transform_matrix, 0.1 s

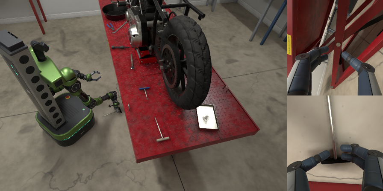R 474 -284 23, 0 0 -100, 45 89 0, 23, tips 0 -20 129, 12 20 131, -12 20 131. L 517 -21 422, 87 -50 0, -17 -29 -94, 33, tips 0 26 146, 12 -24 147, -12 -25 146. Base. Camera -441 -1353 1906, 53 39 -76, 61 -79 2
right matrix: -0.894 0.447 -0.001 0.474 0.447 0.894 0.000 -0.284 0.001 -0.001 -1.000 0.023; gripper: 0.023; thumb: 0.000 -0.020 0.129; index: 0.012 0.020 0.131; middle: -0.012 0.020 0.131
left matrix: -0.467 -0.173 0.867 0.517 -0.816 -0.294 -0.498 -0.021 0.341 -0.940 -0.003 0.422; gripper: 0.033; thumb: 0.000 0.026 0.146; index: 0.012 -0.024 0.147; middle: -0.012 -0.025 0.146
base: 0.000 0.000 0.000

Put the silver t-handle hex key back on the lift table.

right matrix: -0.894 0.447 -0.001 0.474 0.447 0.894 0.000 -0.284 0.001 0.000 -1.000 0.019; gripper: 0.024; thumb: 0.000 -0.021 0.130
left matrix: -0.467 -0.173 0.867 0.518 -0.815 -0.295 -0.498 -0.021 0.342 -0.940 -0.003 0.421; index: 0.012 -0.025 0.147
